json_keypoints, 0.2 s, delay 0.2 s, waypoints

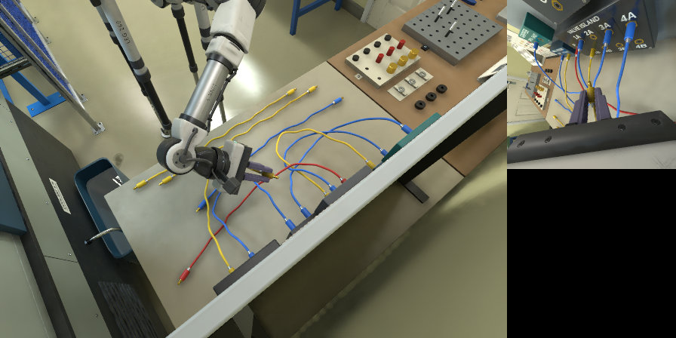R 859 -83 169, 39 70 -60, 46 -71 -54, 14. Base. Camera 1066 -259 769, -35 24 -90, 58 82 -1
{"arm": {"points": [813.2, -167.2, 240.9, 851.8, -70.8, 178.4, 867.1, -94.6, 160.2]}, "base": [0.0, 0.0, 0.000]}

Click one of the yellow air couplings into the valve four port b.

{"arm": {"points": [848.3, -223.6, 252.7, 911.1, -137.8, 196.1, 915.6, -152.5, 182.6]}, "base": [0.0, -0.3, 0.000]}
